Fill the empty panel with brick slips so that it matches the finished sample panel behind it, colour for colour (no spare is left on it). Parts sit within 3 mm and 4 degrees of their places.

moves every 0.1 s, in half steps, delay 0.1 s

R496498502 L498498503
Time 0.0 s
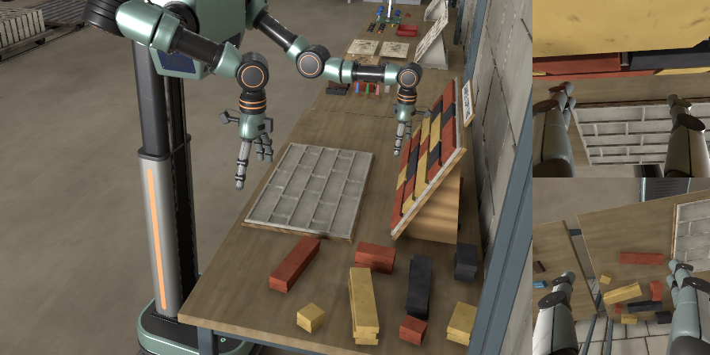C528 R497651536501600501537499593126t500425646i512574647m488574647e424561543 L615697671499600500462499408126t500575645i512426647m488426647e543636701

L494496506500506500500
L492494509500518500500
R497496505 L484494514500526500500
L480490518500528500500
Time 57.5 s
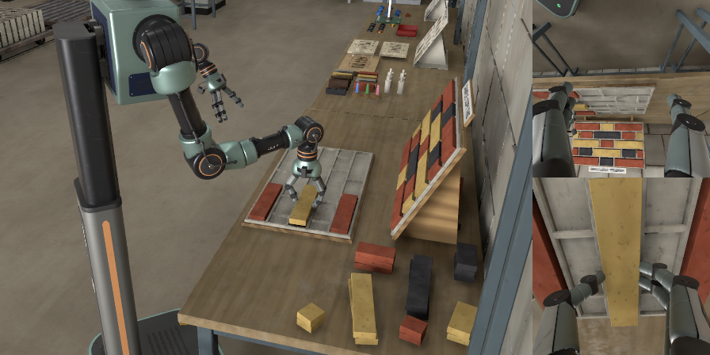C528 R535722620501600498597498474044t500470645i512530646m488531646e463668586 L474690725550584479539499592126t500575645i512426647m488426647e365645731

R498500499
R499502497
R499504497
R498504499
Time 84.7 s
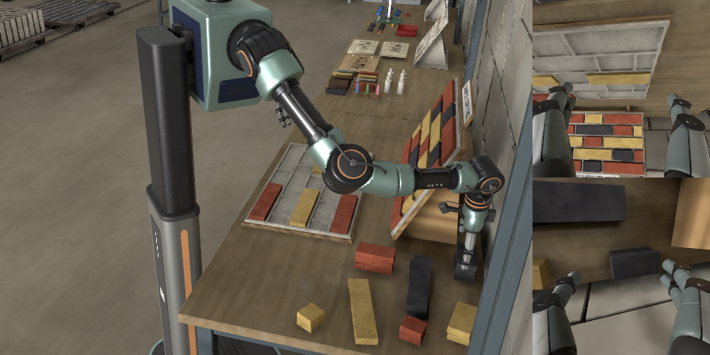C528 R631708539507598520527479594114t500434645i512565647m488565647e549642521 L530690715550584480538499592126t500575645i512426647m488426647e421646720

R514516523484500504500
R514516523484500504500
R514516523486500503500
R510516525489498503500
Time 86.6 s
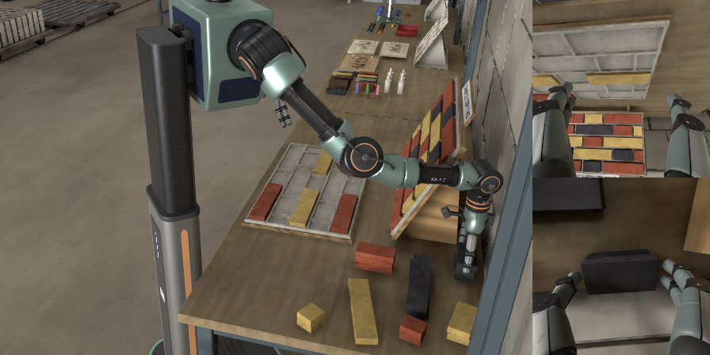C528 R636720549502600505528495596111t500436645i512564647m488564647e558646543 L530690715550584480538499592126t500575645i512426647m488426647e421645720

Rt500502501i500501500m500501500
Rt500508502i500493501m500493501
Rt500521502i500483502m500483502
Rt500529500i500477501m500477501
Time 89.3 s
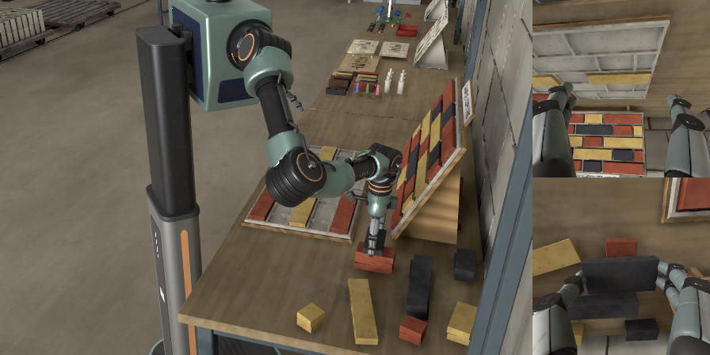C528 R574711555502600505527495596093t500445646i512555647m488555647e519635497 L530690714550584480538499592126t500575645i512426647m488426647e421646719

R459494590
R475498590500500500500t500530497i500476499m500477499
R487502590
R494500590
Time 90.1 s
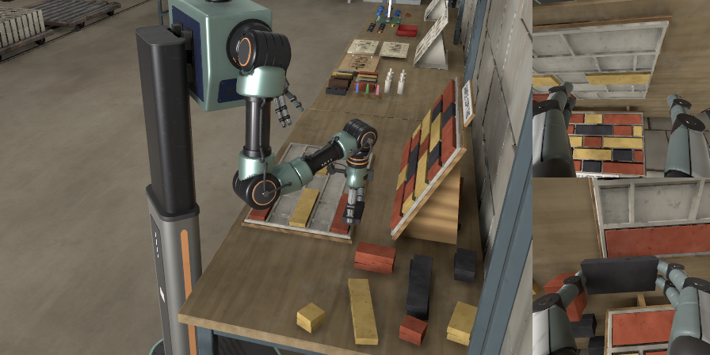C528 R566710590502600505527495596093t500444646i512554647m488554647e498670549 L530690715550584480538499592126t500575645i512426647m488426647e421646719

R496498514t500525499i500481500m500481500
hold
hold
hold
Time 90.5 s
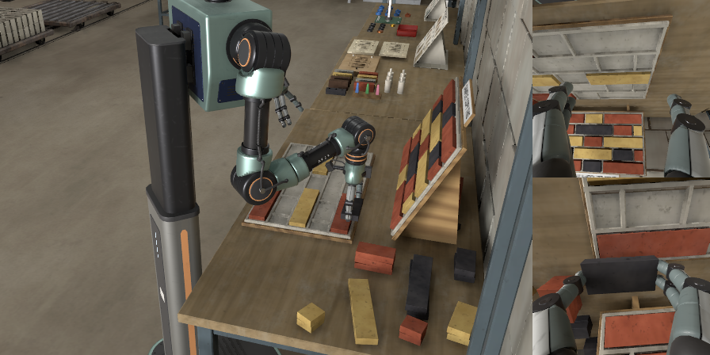C528 R566710593502600505527495596093t500444646i512554647m488554647e497671557 L530690715550584480538499592126t500575645i512426647m488426647e421646720

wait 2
R500498496
hold
Ri500482500m500482500
hold
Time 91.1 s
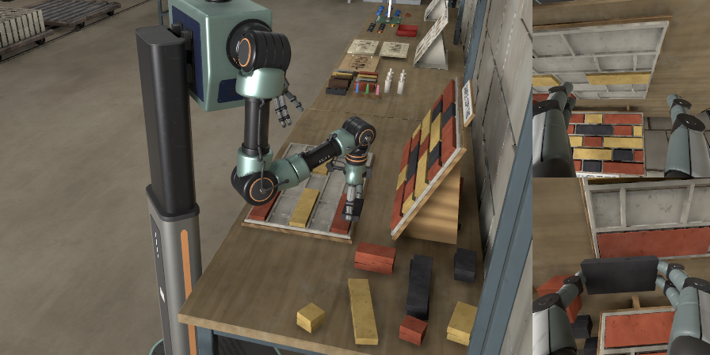C528 R566710592502600505527495596093t500444646i512554647m488554647e497671556 L530690715550584480538499592126t500575645i512426647m488426647e421646720

hold
B499503500
B496514500
B493530500
B490544501
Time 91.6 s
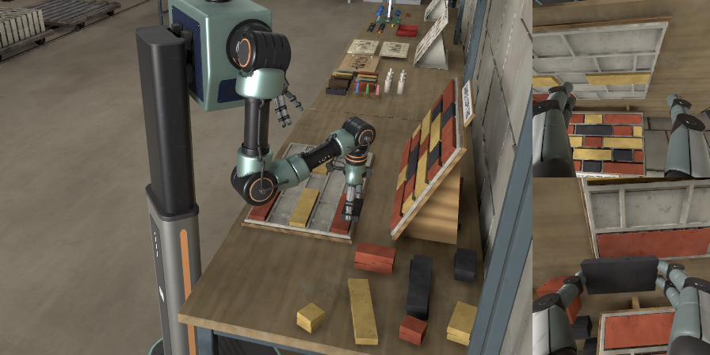C528 R565711593502600505527494596093t500444646i512555647m488554647e496671558 L529690715550585480538499592126t500575645i512426647m488426647e419646721

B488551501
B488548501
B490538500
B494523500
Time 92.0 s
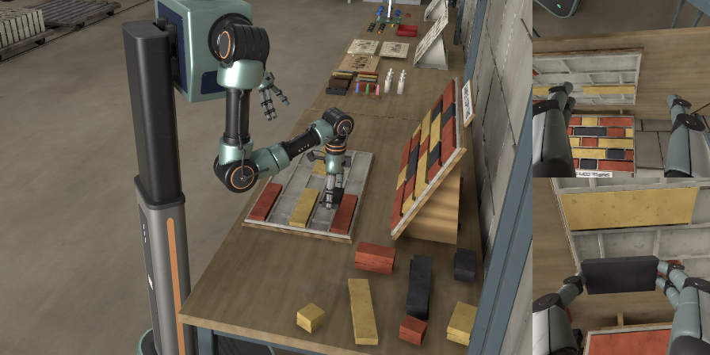C528 R552710611502600505527495596093t500444646i512555647m488554647e483671574 L515690733550584480538500592126t500575645i512426647m488426647e407645737

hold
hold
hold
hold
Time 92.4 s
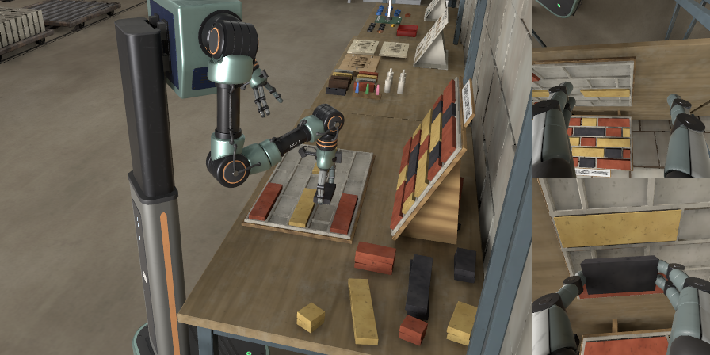C528 R549710614502600505527495596093t500444646i512555647m488555647e480670577 L512689736550584480538499592126t500575645i512426647m488426647e404647740

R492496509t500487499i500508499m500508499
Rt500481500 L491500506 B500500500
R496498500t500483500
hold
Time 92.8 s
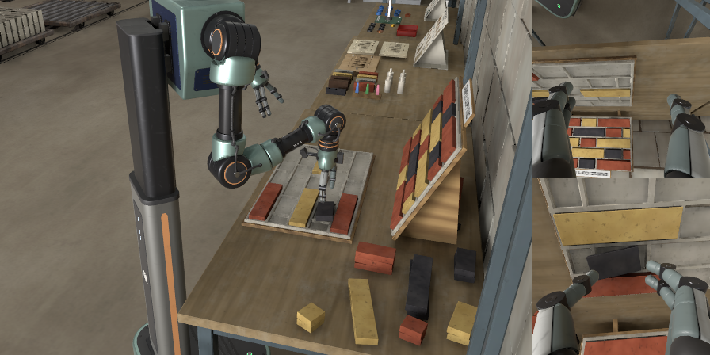C528 R549710614502600505527495596074t500455646i512546647m488546647e480671578 L512690737550584480538499592126t500575645i512426647m488426647e403646741

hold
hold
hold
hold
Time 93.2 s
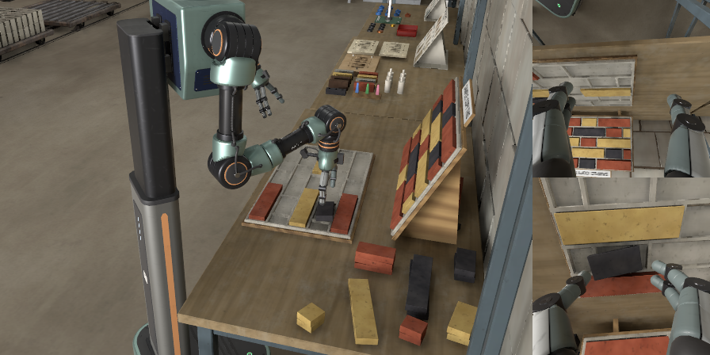C528 R549710613502600505527495596085t500448645i512550646m488550646e480671577 L513690736550584480538499592126t500575645i512426647m488426647e404646740

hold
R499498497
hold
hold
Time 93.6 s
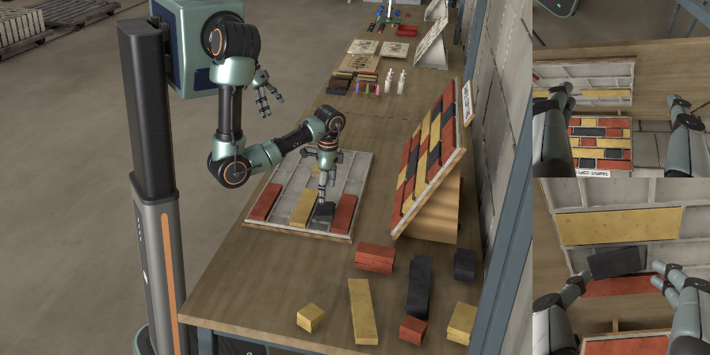C528 R549710614502600505527495596085t500448645i512550646m488550646e480671577 L513690736550584480538499592126t500575645i512426647m488426647e404646741

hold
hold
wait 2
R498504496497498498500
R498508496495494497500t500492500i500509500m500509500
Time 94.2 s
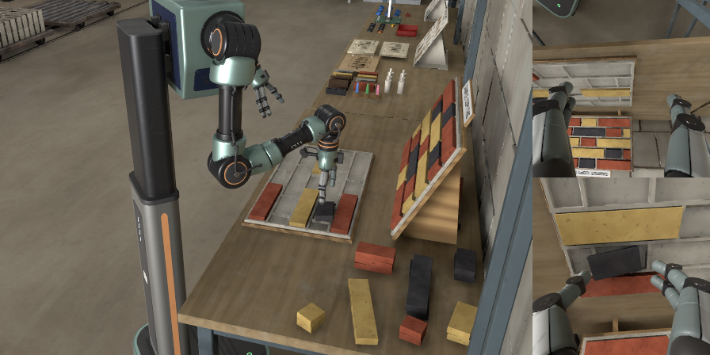C528 R549710614502600505527495596085t500448645i512550646m488550646e480671577 L513690736550584480538499592126t500575645i512426647m488426647e404646741

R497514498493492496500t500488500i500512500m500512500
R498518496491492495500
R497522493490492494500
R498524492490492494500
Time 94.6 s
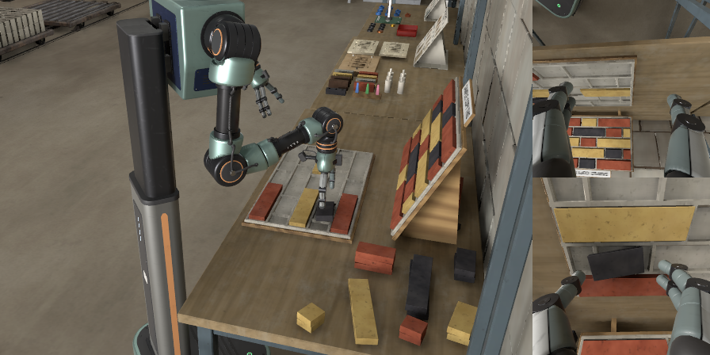C528 R549713613505600500522499598105t500438646i512560647m488560646e477670581 L513690736550584480538499592126t500575645i512426647m488426647e404646741

R495524492491492495500
R495520492491492495500
R497514493491494495500
R498508496491494495500
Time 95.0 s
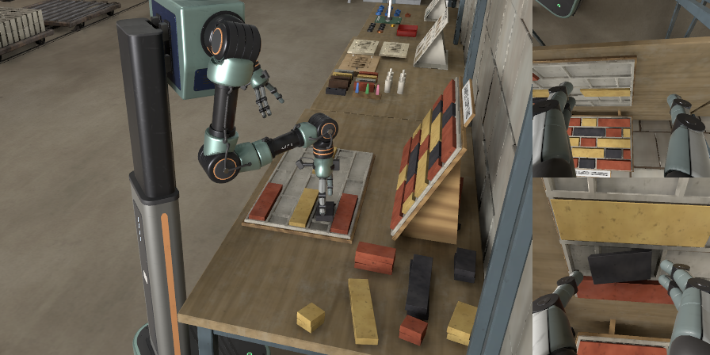C528 R548718612509599494516505599108t500436645i512562646m488562646e472670585 L513690736550584480538499592126t500575645i512426647m488426647e404646740

R497504498
hold
hold
hold
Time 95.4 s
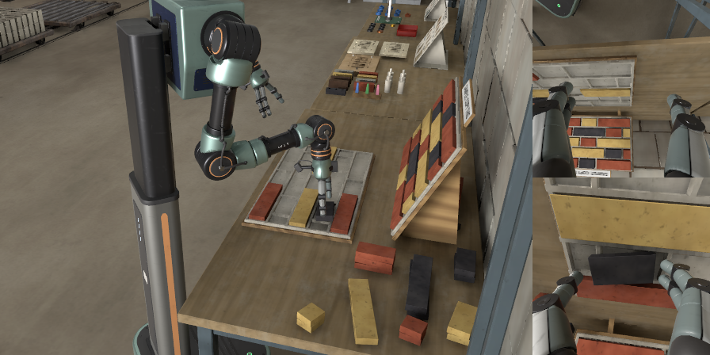C528 R548719611511599490514508599108t500436645i512562646m488562646e470669588 L513690736550584480538499592126t500575645i512426647m488426647e404646740

R499502497
R501506498
R502510497
R501510498
R501510498
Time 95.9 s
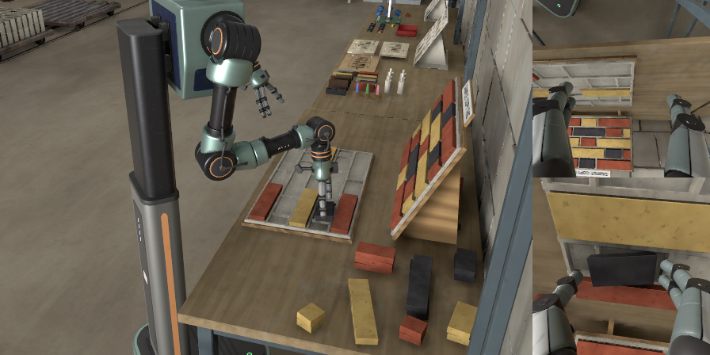C528 R549721611511599490514508599108t500436645i512562646m488562646e470669587 L513690736550584480538499592126t500575645i512426647m488426647e404646740

R499508497
R499508495
R498508496
R498506496
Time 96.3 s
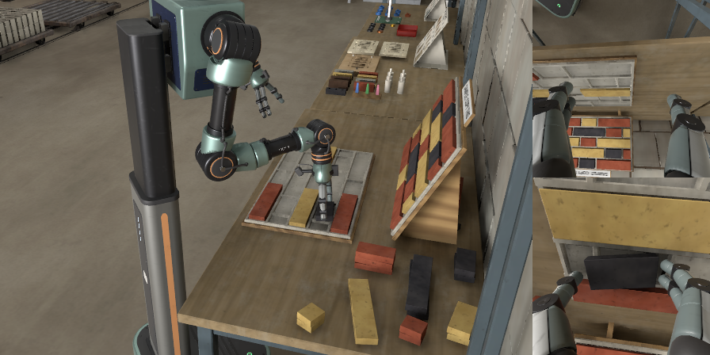C528 R549723611511599490514508599108t500436645i512562646m488562646e471670586 L513690736550584480538499592126t500575645i512426647m488426647e404646740

R498504496
R499504497
hold
hold
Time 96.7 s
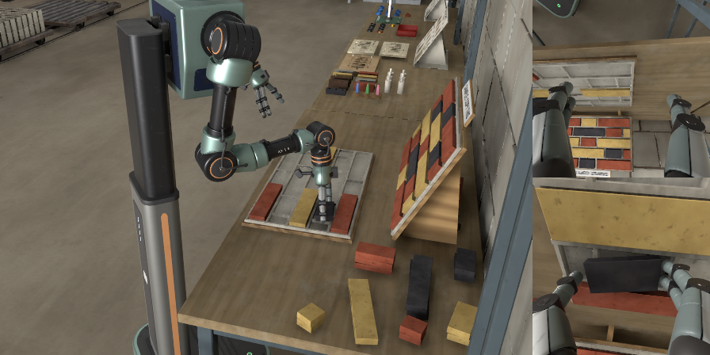C528 R549724611511599490514508599108t500436645i512562646m488562646e471670586 L513690736550584480538499592126t500575645i512426647m488426647e404646740

hold
Rt500507500i500494500m500494500
hold
Ri500494500m500494500
Ri500496500m500499500
Rt500501501i500496501m500495501
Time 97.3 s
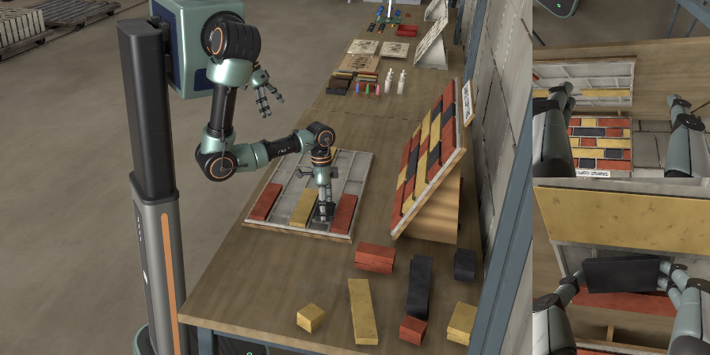C528 R549724611511599490514508599098t500442645i512557646m488557646e471670586 L513690736550584480538499592126t500575645i512426647m488426647e404646740

Rt500514501i500487501m500486501
Rt500525501i500479501m500478501
Rm500481500
Rt500522500i500482500
Rt500518500i500485500m500485500
Rt500514500i500488500m500488500
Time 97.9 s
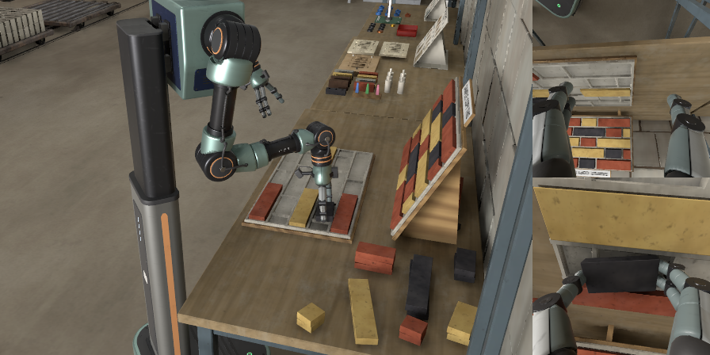C528 R549724611511599490514508599095t500443646i512555646m488555646e471670586 L513690736550584480538499592126t500575645i512426647m488426647e404646740

Rt500511500i500490500m500490500
Rt500508501i500492501m500492501
R498496496t500505501i500495501m500495501
R498492496503502502500t500503500i500497500m500496500
R499490497507506504500i500497500m500497500
R502488501509510505500m500496500
R501490505509510508500
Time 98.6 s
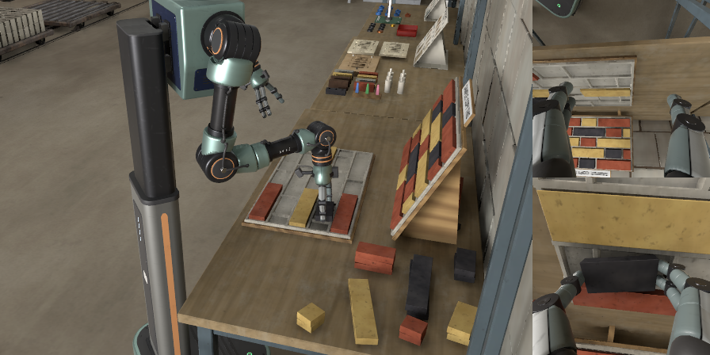C528 R549723611509599492515506599097t500441645i512555646m488555646e472670584 L513690736550584480538499592126t500575645i512426647m488426647e404646741

R501492510509510508500t500504501
R499494509509510508500m500497501
R499496509507510507500m500497500
R498498508507506504500
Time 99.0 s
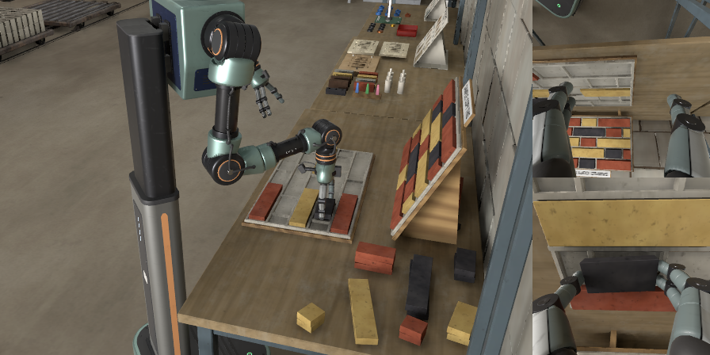C528 R549722613504600497522502598097t500441645i512555646m488555646e476670582 L513690736550584480538499592126t500575645i512426647m488426647e404646740

R499500506505504503500t500507500i500496500m500495500
R498500503t500508501
Rt500506501
Rt500505501m500496501
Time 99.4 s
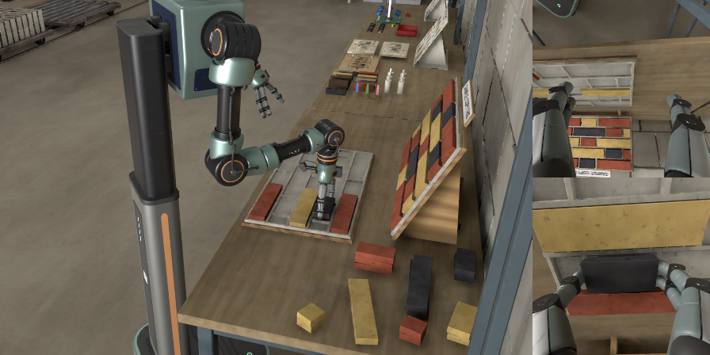C528 R548722615501600501526499597096t500442645i512555646m488555646e478671581 L513690736550584480538499592126t500575645i512426647m488426647e404646741

Rt500504501
hold
R500498500t500505500m500496500
R502500501500502500500t500507501i500496501
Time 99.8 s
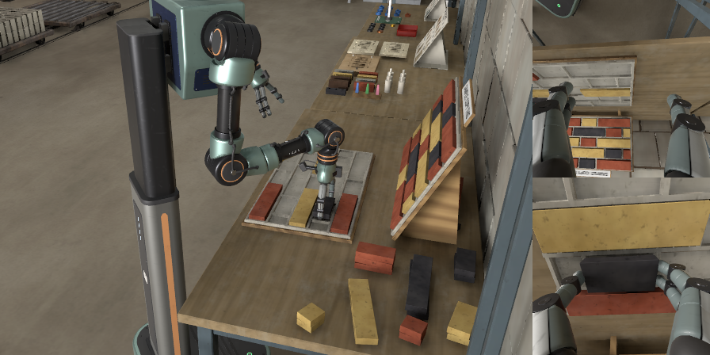C528 R549722615501600501526499597097t500441646i512555646m488555647e478671582 L513690736550584480538499592126t500575645i512426647m488426647e404646741

R503502502m500496500
R503504499t500506501
R499504497t500506500i500495500m500495500
R498504496t500508500i500494500m500494500
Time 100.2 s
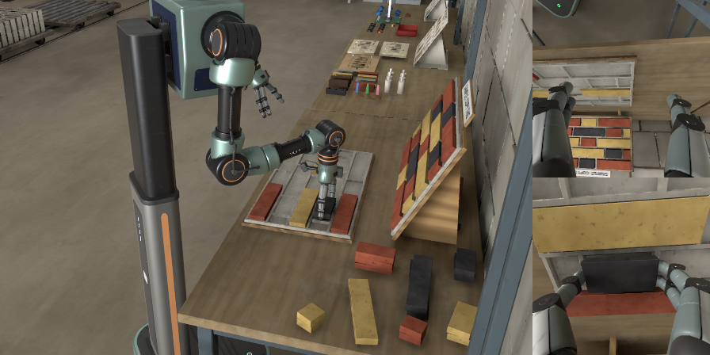C528 R549723615501600501527499596096t500442646i512555647m488555646e478671582 L513690736550584480538499592126t500575645i512426647m488426647e404646741

hold
R498500499t500507501
Rt500505501i500496501m500495501
Rt500504501m500496501
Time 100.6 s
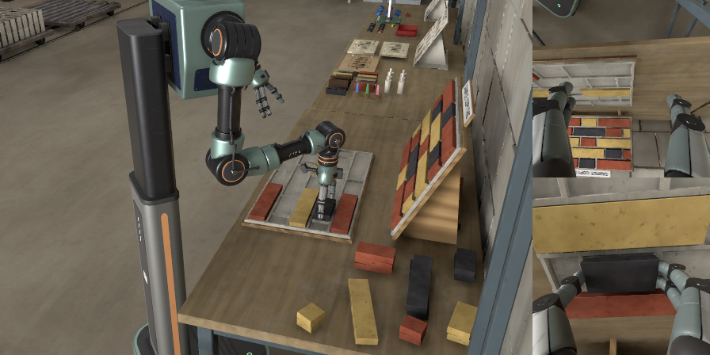C528 R549724615501600501527499596096t500442645i512555646m488555646e478671582 L513690736550584480538499592126t500575645i512426647m488426647e404646741

Rt500503501i500497501m500497501
Rt500502500i500498500m500498500
Rt500501500i500500499m500500499
Rt500499500i500501500m500501500
Rt500498500i500503500m500503500
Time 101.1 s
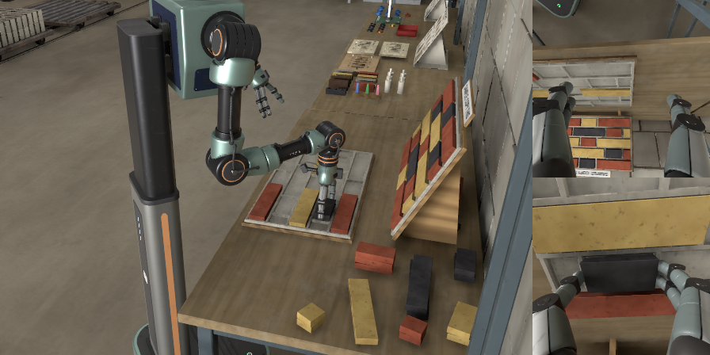C528 R549724615501600501527499596098t500441646i512555646m488555646e478671582 L513690736550584480538499592126t500575645i512426647m488426647e404646741

Rt500496500i500504500m500504500
Rt500495500i500507500m500507500
R499500497t500497500i500505500m500505500
hold
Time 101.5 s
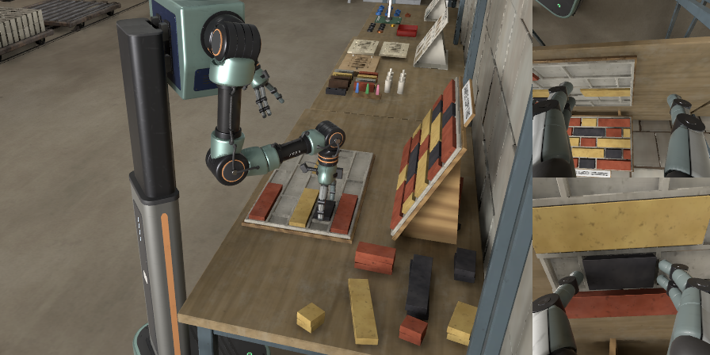C528 R549724615501600501527499596108t500436646i512561647m488561646e478671582 L513690736550584480538499592126t500575645i512426647m488426647e404646741

hold
Rt500501500
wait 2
R498494499
R498490499
R498482499
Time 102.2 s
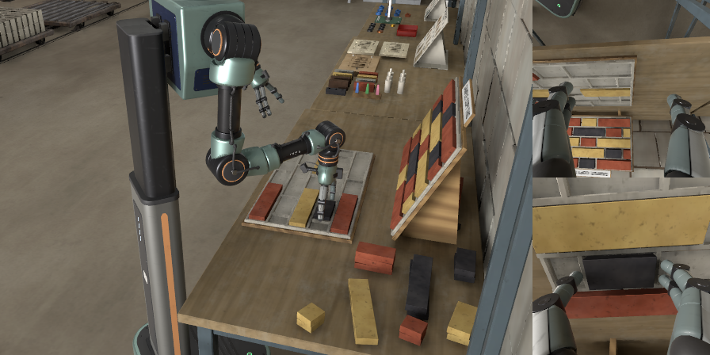C528 R549724615501600501527499596109t500436646i512562647m488562646e478671582 L513690736550584480538499592126t500575645i512426647m488426647e404646741

R498478499
R498472499
R499466497
R499464495500492500500
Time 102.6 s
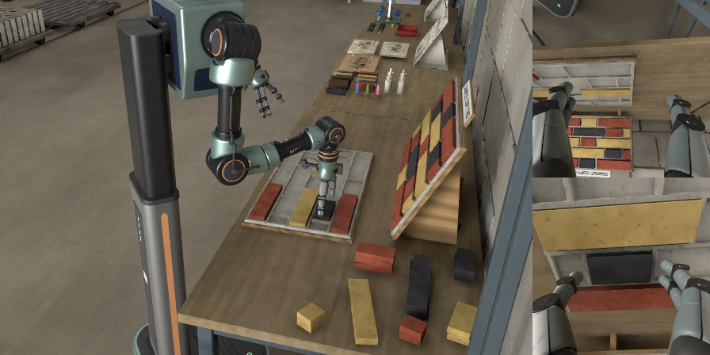C528 R549720615501600501527499596109t500436646i512562647m488562646e478671583 L513690736550584480538499592126t500575645i512426647m488426647e404646741

R499466490500482500500
R500470484500476500500
R502474478500472500500
R501482472500470500500
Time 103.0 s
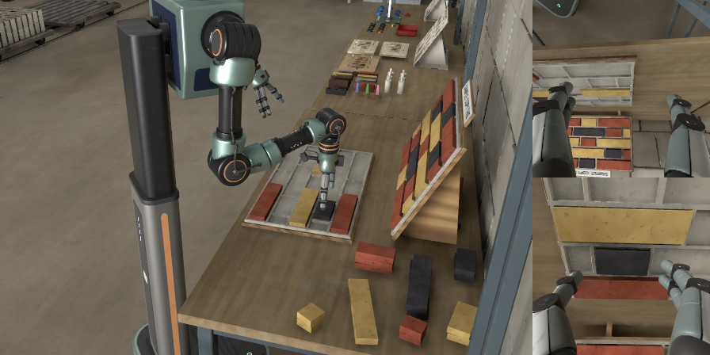C528 R549713614501600501516499599109t500436646i512562647m488562646e480671581 L513690736550584480538499592126t500575645i512426647m488426647e404646741

R500490465500468500500
R500494462500468500500
R501496463500466500500
R501498463500464500500
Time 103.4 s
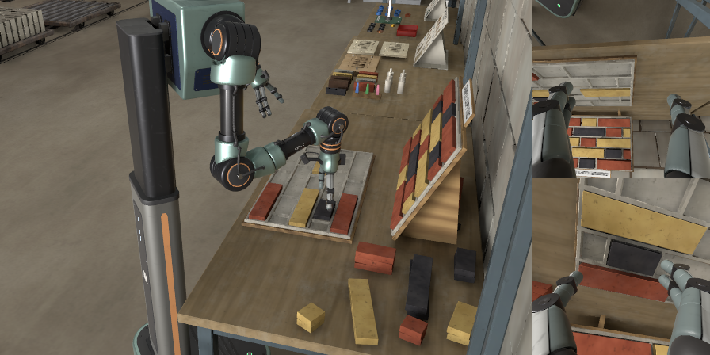C528 R550710607501600501494499600109t500436646i512562647m488562646e482670571 L513690736550584480538499592126t500575645i512426647m488426647e404646741

R501500463502464501500
R500498465502464501500
R500498465500464500500
R500498465500464500500
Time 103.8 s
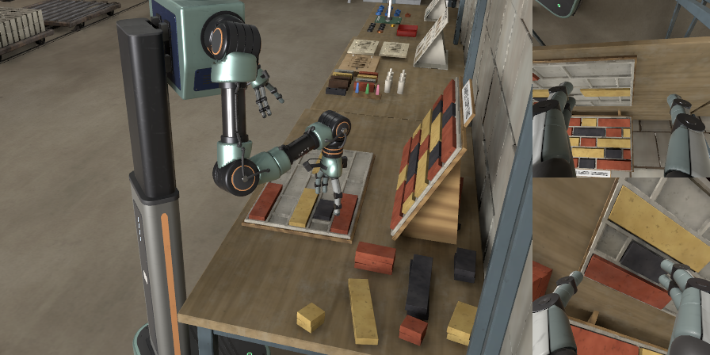C528 R551710600500600502468498595109t500436646i512562647m488562646e486667558 L513690736550584480538499592126t500575645i512426647m488426647e404646740

R500498465500464500500
R502498466500464500500
R502500466500462500500
R502498466500464500500
